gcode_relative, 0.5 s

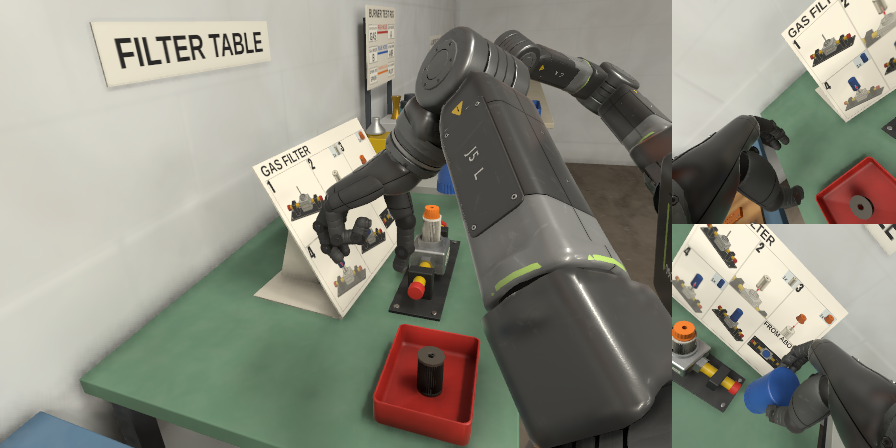R 457 -285 204, -1 0 -100, 100 9 -1, 46, tips 16 16 124, 24 77 125, 6 78 125, -10 43 56, -22 42 51. L 479 215 218, 0 0 -100, -100 9 0, 60, tips 15 -10 124, 24 -84 125, 7 -84 125, -10 -40 66, -21 -39 60. Base. Camera 337 622 459, 37 -83 -42, -92 -38 -5

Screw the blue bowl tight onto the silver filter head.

T1 G91 G1 X5.2 Y99.7 Z36.0 A0.3 B0.0 C20.7 S31.7
